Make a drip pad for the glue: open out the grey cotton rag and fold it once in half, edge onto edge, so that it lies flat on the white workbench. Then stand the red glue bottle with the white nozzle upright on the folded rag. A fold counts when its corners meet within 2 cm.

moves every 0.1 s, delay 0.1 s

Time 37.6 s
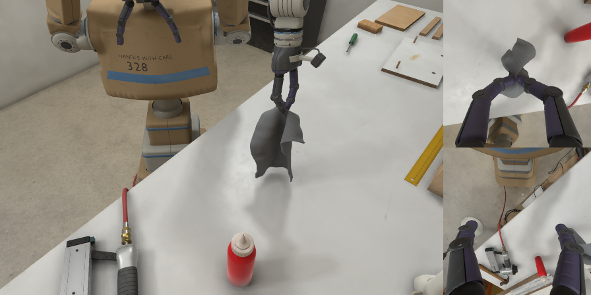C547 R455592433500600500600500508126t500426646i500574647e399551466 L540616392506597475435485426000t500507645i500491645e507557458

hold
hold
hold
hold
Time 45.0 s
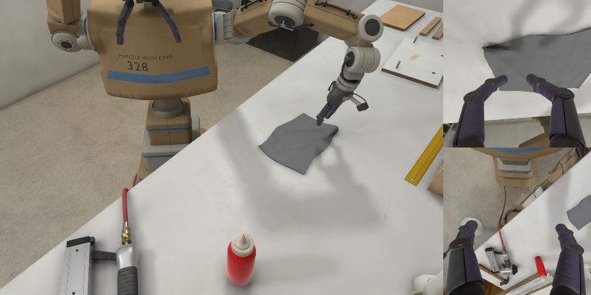C547 R455592433500600500600500508126t500426646i500574647e399551466 L583658432486598515427500431030t500523646i500477647e544576447

L479455474
L478457474
L481464479
L489479489
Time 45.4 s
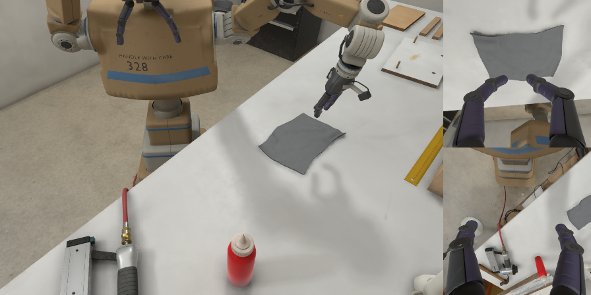C547 R455592433500600500600500508126t500426646i500574647e399551466 L575641421487598515427501431030t500523646i500477647e545568455

hold
hold
hold
hold
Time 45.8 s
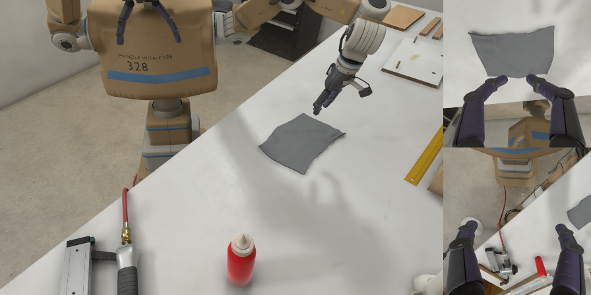C547 R455592433500600500600500508126t500426646i500574647e399551466 L574638419486598515427500431030t500523646i500477647e548567457

hold
L498499502
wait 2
L506514519497500498500i500501500e478494491
L515527535494499495500t500496499i500506498e461495481
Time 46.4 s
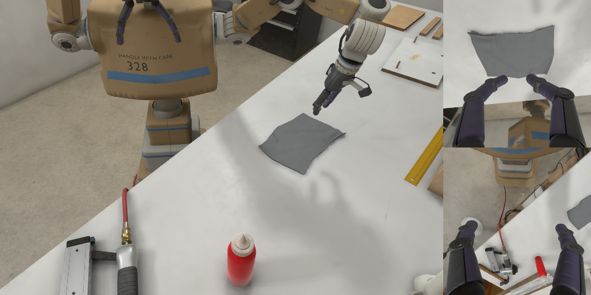C547 R455592433500600500600500508126t500426646i500574647e399551466 L574638419486598515427500431030t500523646i500477647e547567457

L520531543492499493500t500499500i500501500e463503477
L520531543493499492500t500497499i500505499
L521534542493499492500t500500501i500499501
L519536537494499492500
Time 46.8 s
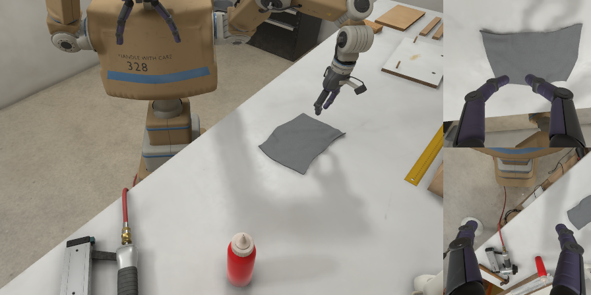C547 R455592433500600500600500508126t500426646i500574647e399551466 L581651434493600506428499430025t500521646i500480646e534568450

L512540526496500495500
L505540514t500501500
L500525505
L499509502
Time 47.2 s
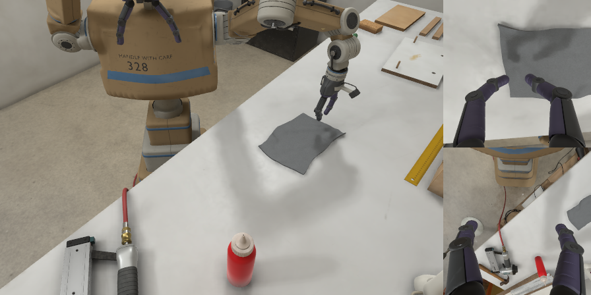C547 R455592433500600500600500508126t500426646i500574647e399551466 L587667445499600500429499430026t500521646i500479647e536576443

hold
hold
hold
hold
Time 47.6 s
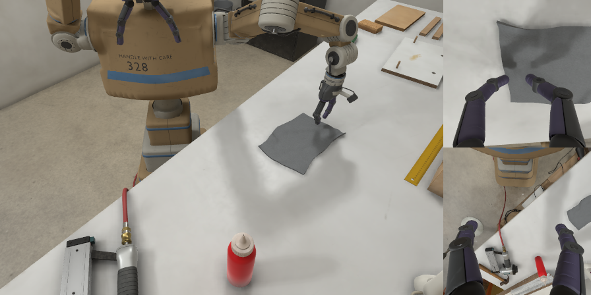C547 R455592433500600500600500508126t500426646i500574647e399551466 L587670445500600500429500430026t500522646i500479647e537578442

L499498500
L500498500
hold
L499498501
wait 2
L499505501
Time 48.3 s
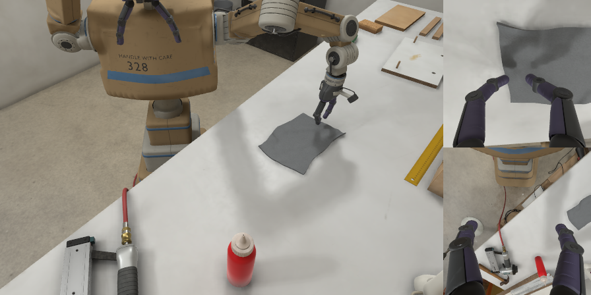C547 R455592433500600500600500508126t500426646i500574647e399551466 L588670445500600500429500430026t500522646i500479647e537578442

L499512501
L499514501
L499509501
L498506501
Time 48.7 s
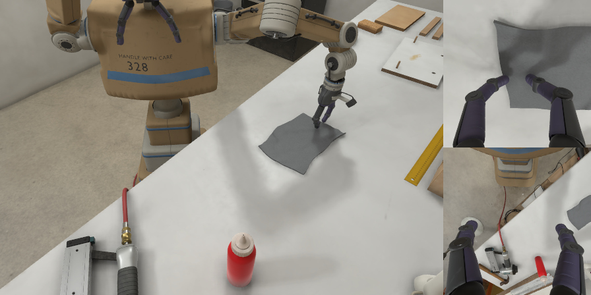C547 R455592433500600500600500508126t500426646i500574647e399551466 L588675445500600500429500430026t500522646i500479647e538581441

L498503501
L499501501
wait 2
Lt500495500i500505500
hold
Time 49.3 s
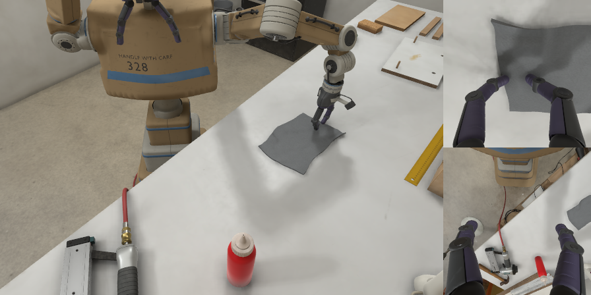C547 R455592433500600500600500508126t500426646i500574647e399551466 L587676445500600500429500430026t500522646i500479647e538582440

Lt500495500i500505500
Lt500495500i500505500
Lt500495500i500505500
Lt500495500i500505500
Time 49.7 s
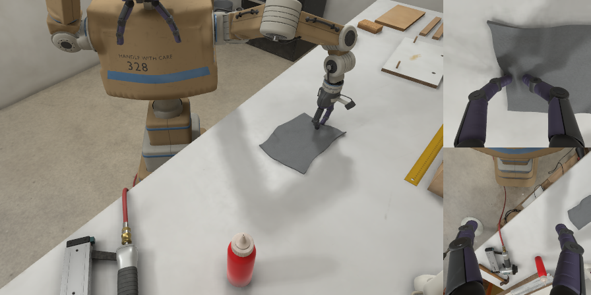C547 R455592433500600500600500508126t500426646i500574647e399551466 L587676445500600500429500430014t500516646i500485647e538582440

Lt500495500i500505500
Lt500495500i500505500
Lt500495500i500505500
Lt500494500i500506500
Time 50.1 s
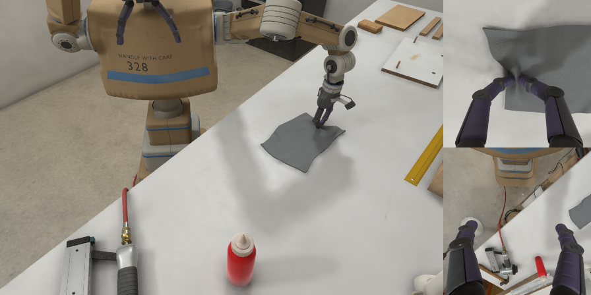C547 R455592433500600500600500508126t500426646i500574647e399551466 L587676445500600500429500430005t500510646i500489647e538582441

Lt500498499
Lt500492497i500511496
Lt500482491i500524487
Lt500474486i500535478
Lt500472484i500537476
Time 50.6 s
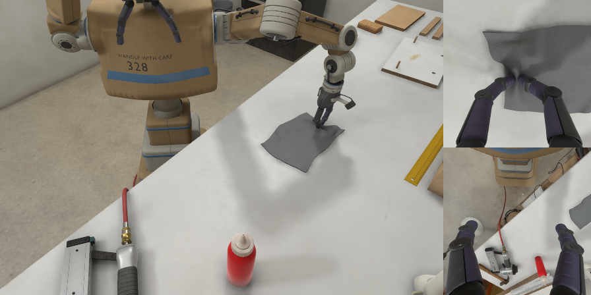C547 R455592433500600500600500508126t500426646i500574647e399551466 L588676445500600500429500430001t500509647i500491648e538582441

Lt500473484
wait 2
L496489498e495492503
L492478495
L486470489500499499500
